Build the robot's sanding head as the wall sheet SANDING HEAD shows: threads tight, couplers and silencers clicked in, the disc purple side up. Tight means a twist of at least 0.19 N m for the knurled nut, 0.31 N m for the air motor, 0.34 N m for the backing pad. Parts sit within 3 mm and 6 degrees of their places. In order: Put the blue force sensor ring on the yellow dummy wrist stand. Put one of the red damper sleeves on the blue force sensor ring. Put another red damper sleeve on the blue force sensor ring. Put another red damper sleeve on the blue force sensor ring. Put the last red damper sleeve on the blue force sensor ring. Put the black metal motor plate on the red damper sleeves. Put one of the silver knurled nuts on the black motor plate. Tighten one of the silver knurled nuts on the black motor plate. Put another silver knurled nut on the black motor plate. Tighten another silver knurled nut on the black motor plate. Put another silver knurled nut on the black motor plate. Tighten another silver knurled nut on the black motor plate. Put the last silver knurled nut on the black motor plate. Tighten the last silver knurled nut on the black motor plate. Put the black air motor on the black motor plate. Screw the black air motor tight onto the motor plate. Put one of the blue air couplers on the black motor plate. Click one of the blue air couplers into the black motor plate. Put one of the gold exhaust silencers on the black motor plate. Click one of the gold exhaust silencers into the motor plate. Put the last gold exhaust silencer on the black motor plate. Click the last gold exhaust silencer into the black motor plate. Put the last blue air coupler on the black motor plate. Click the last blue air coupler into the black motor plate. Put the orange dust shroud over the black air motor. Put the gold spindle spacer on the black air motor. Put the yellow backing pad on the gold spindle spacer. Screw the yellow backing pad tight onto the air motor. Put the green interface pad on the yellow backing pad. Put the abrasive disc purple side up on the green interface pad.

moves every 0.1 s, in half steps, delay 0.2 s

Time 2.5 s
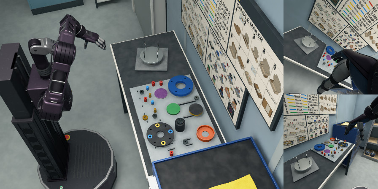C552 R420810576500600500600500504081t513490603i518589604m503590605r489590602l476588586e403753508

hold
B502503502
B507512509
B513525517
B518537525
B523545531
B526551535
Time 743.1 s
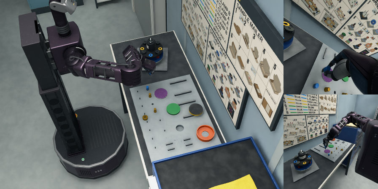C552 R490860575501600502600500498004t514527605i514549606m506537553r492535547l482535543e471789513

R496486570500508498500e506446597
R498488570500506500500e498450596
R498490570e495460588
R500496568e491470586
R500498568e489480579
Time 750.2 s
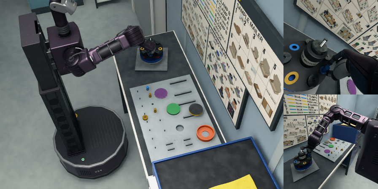C552 R491866614501600501600499491000t511531604i521546605m506537553r492536547l482535543e472783561

hold
hold
hold
Rt504507498i501486494
Rt504505498
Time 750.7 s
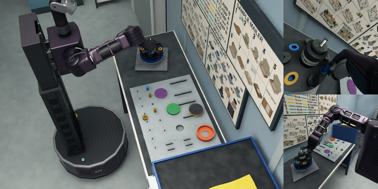C552 R491866614501600501600499491000t510538601i515545604m506537552r492536547l482535543e472783561

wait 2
Rt504502499i502489495m500500501
Rt503493502i500500499m500498503r500498502l501499502
Rt503483504i499512501m499499505r500498506l501498506
Rt503481504i499515501m499500508r500498507l500499504
Rt505481503i499515501
R500500502t502490500i499507500r500500503l500500502
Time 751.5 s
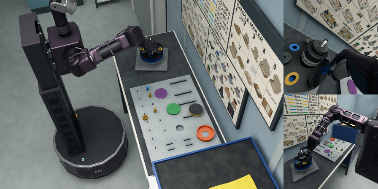C552 R491866615501600502600499491008t511525604i513554605m505536558r492534553l482533548e472783562

Rt501497500m500500502
Rt500501500i500499500
hold
hold
hold
R498498502t500505500i500495500
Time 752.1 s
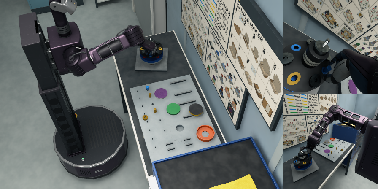C552 R491866615501600502600499491018t513518605i513561605m505536562r492534556l482533550e472783562

hold
Rt500505500i500495500
R498500502t499505500i500495500
Ri500495500
Rt499505500i500494500
Rt500505500i500494500
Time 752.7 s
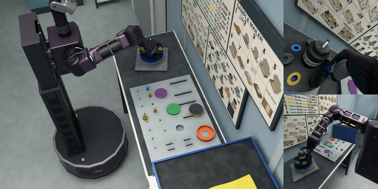C552 R491866615501600502600499491008t513525605i513554606m505536562r492534556l482533550e472783562

Rt501500500i501494500
Rt501504499i501496499
Rt501509497i501492497m500500498r500500498l500500499
Rm500500497l500500498
Rt501510497i502491497r500500497
Rm500500497l500500498
Rr500500498l500500498
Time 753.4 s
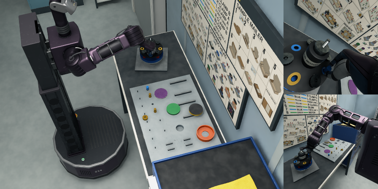C552 R491866615501600502600499491003t512527604i514550606m505537560r492534553l482533548e472783562

hold
Rm500500497r500500498l500500498
hold
R498498502r500500498l500501498
Rm500501498r500501498
R498496502
R498494502
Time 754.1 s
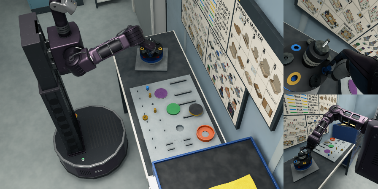C552 R491866615501600502600499491004t512527604i514550606m505537555r492534549l482534544e472783562

R498494502
R498492502
hold
hold
R498498500
hold
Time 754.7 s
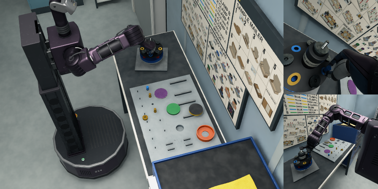C552 R491865615501600502600499491004t512527604i514550606m505538554r492535549l482534544e472782562

hold
hold
hold
R498496502
R498494500
R498492500t502509498i500491497r499501499
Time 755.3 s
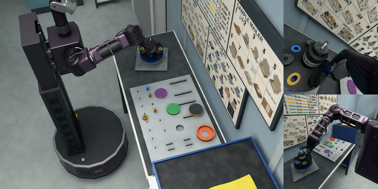C552 R491865615501600502600499491004t512527604i514550606m505538554r492535549l482534544e472782562

R498492500
R498492500
R498492500
R498494502
R498496502
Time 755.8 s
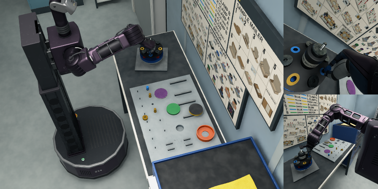C552 R491863615501600502600499491004t513527605i513550606m505538554r491536548l482534544e472781561

hold
R498498500
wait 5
R498502502
R498504502
R498506500
R498504500
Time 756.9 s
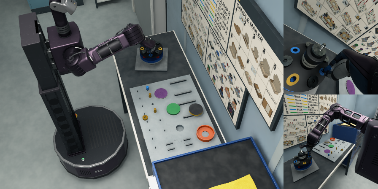C552 R491863615501600502600499491004t513527605i513550606m505538554r491536548l482534544e472781561

R498504500
R498504502
Rt500509498
R498502500
hold
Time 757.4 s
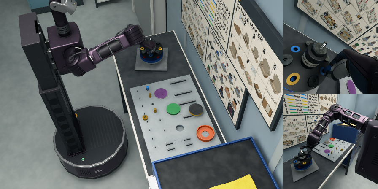C552 R491864615501600502600499491004t513527605i513550606m505538554r491536548l482534544e472782561

hold
Rt500505498i501495498r500500501
Ri500499500m500499502l500500501
Rr501499502
Rt501501500l500500502
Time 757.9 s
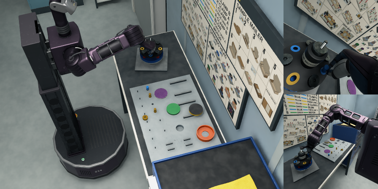C552 R491865615501600502600499491000t512533603i514544604m505538554r491536548l482534544e472782561

Rm500500501
R498500502l500499500
Rt500500499i500501500m500500499r499501499l500500499
Rt500498500i500502500m500500499
Rt500495500i499505500
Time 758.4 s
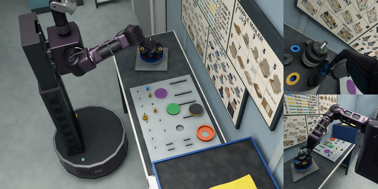C552 R491865615501600502600499491000t512533603i514544605m505537556r492535550l482534545e472782561

Rt500489501i499512501m500500502r500500501l500500501
Rt500489501i499513501m500501503r500500502l500500502
Rm500501503r501498505l500500502
Ri500503500m500501503l500500502
Rm500500502r500499504l500499503
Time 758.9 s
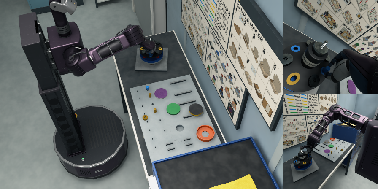C552 R491865615501600502600499491014t512521604i513558605m505538558r491535552l482534546e472782561

hold
Rm500500501l500499502
Rm500500501
Rm500500501
hold
Rm500499501
hold
R498498502502500502500
R498498502505502506500m500500501
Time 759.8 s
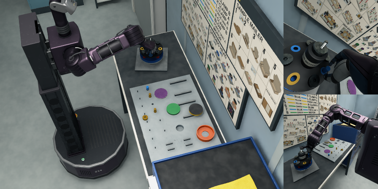C552 R491865615501600502600499491015t512520604i513559605m505537562r491534555l482533550e472782561

R500498500511502511500
R500498498517502515500
R500500496523504518500e521526442
R500500496526504520500e519532435
R502500494526504522500e515528437
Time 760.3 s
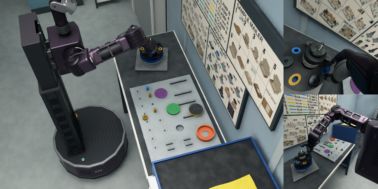C552 R491864615491599513599511490015t512520604i513559605m505537562r491534555l482533550e475784554

R500498496526504524500
R500498498526506522500
R500500498528506522500
R500502498528504522500
R500500498526504524500
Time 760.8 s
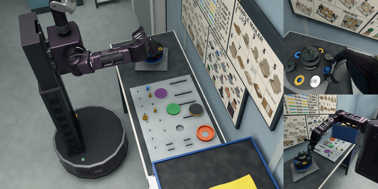C552 R491864615473589536594532491015t512520604i513559605m505537563r491534555l482533550e477791539

R500500498526504524500
R500500498526504522500
R500502498526504522500
R500502498526504522500
R500500498528504522500
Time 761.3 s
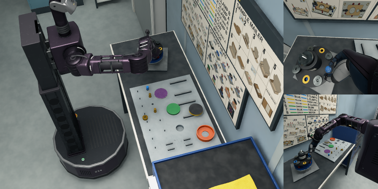C552 R491864615458571557585552497015t512520604i513559605m505537563r491534555l482533550e477798528

R500502498528504522500
R498502498526504524500
R498502500526506524500
R498502500526506522500
R500502500526504522500
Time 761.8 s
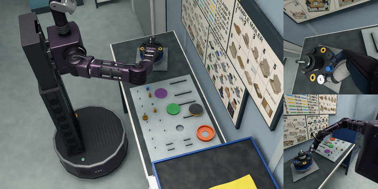C552 R491864615449549571574567507015t512520604i513559605m505537563r491534555l482533550e476806521

R498502500526504522500
R498502500526504522500i499500500
R498502500528504522500
R498502498528506522500
R496504500526506524500i500499500
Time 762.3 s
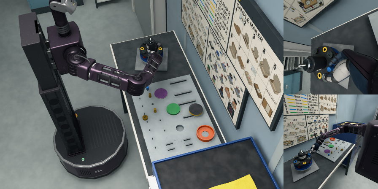C552 R491864615445517582559577523015t512520604i512559605m505537563r491534555l482533550e472822514

R496502502526504524500
R496502502526504522500
R494504501528504522500
R492506503526504524500
R489506507526504524500
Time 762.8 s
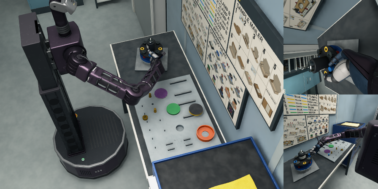C552 R491863614449487585545580540015t512520604i513558606m505536562r491534556l482533550e466836512

R487504511528502524500
R487500513528502524500
R485500517528502524500i499502500
R482498519530502527500
R482498523532502525500
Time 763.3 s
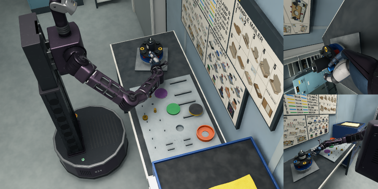C552 R492864612459459581532577555013t512520604i513555605m506536562r491534556l482533550e459848514

R482496527532500525500e477546530
R482496529532500525500i499506501m499501501
R481492531532498525500
R481490533534498523500
R479488536536498523500m500501501
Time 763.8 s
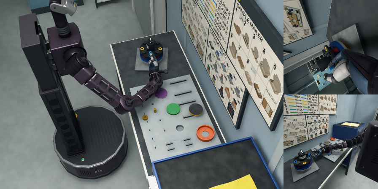C552 R492865611474435571521568570010t512520604i514550604m505535560r491534556l482533550e453858517

R497498508500500500500t501502500i499507501 B500500500
hold
Rm499502503
hold
hold
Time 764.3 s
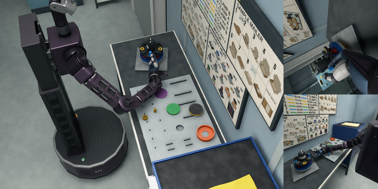C552 R493866610475436573522569569009t513522604i514552604m506535560r491534556l482533550e452858516

R491490515t500498500i499507501
R493486513
R493482509
R494476505
R494474502m500501501
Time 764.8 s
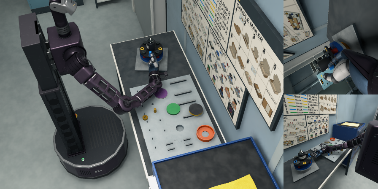C552 R493864610475435572522569569013t513520604i514555605m505535561r491534556l482533550e452858516

R496472496i499501500
R497474490
R497472488
R499474490498498498500
R501478492495498494500
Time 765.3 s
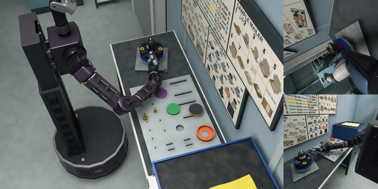C552 R492857608475434571521568570015t513520604i512559605m505536562r491534556l482533550e453856512

R500486496485496487500
R500492500477496482500
R500492502476494480500
R500494502474494478500
R498494502474494478500
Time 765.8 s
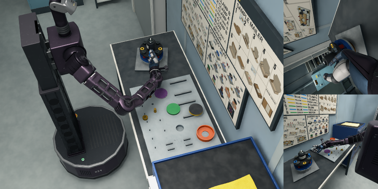C552 R492854607466448578527574562015t513520604i512559605m505536562r491534556l482533550e457848508

R498494502474494478500
R498494500474494478500
R500492500474494478500
R500492502474494480500e522444496
R498494504474494480500e522444498
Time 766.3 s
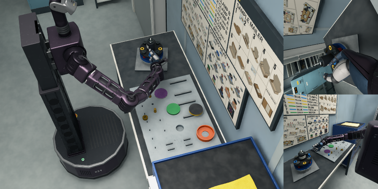C552 R492854607454474585539580546015t513520604i512559605m505536562r491534556l482533550e463836505

R498494504474494478500e520446500
R498494502476494478500e518450501
R498492502476494478500e518450503
R498492504474496478500
R498492504474496480500
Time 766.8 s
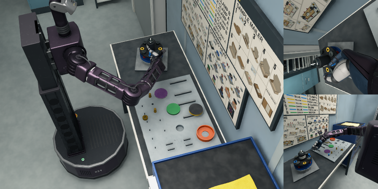C552 R492854607447502585552580530015t513520604i512559605m505536562r491534556l482533550e468823506

R496492504474494480500
R496494504474494478500
R496494506474494478500
R496494506474494480500
R496494504474494480500
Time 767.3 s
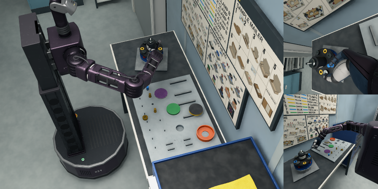C552 R492853608447531579565574515015t513520604i512559605m505536562r491534556l482533550e471811509

R496494504474494478500
R496494506474494478500
R496492506476494478500
R496494506476494478500
R496494506474496480500
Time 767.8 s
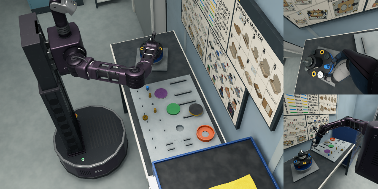C552 R491853608451557566578563503015t513520604i512559605m505536562r491534556l482533550e474801515

R494494505474496480500
R496494506474494478500
R496494506474494478500
R496494506474494478500e503462540
R494496505474494478500
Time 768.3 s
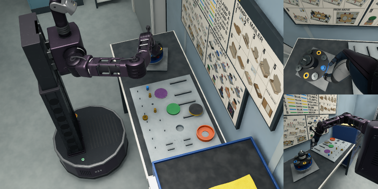C552 R491852608462578549588547494015t513520604i512559605m505536562r491534556l482533550e475793523

R494496505474494478500
R494498505476496480500
R496496506476496480500
R494496505474494480500
R493496507474494478500e491460555
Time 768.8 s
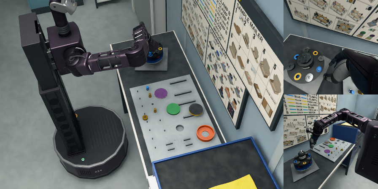C552 R491852609475593528595528490015t513520604i512559605m505536562r491534556l482533550e475785534

R493498507476494478500e485452561
R494496505478496480500e479450559
R494498503479496484500e478458554
R496498504483496487500e482472545
R498498504487496489500
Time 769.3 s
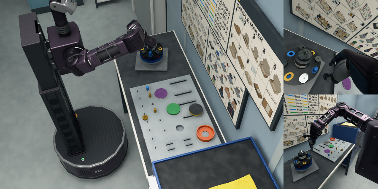C552 R490851609491599507599510490015t513520604i512559605m505536562r491534556l482533550e472774548

R498498504491498493500
R498498502494500496500
hold
hold
R496502504i501499500
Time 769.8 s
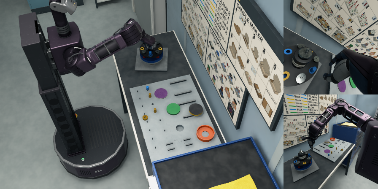C552 R491851609497600500600503491015t513520604i512559605m505536562r491534556l482533550e470772553

R496504506t500505499i501494499r500500499
R497508510500500498500t500504500i500496500r501500500
R499512512t500505499i500495499r500500499
R497518516500500498500t500502501i500498501r500500501
R497520518500500498500t500502501i500497501
R496520520500500496500t500502501i500497501
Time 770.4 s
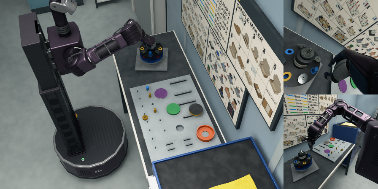C552 R490853611498600500600502491009t513524604i513554605m505536562r492534555l482533550e470774555

R497520518t500505500i501494500
R497520514t500506500i501493500
R497518510t500505500i501493500
R500516506t500505500i501494499
R500512502t499505500
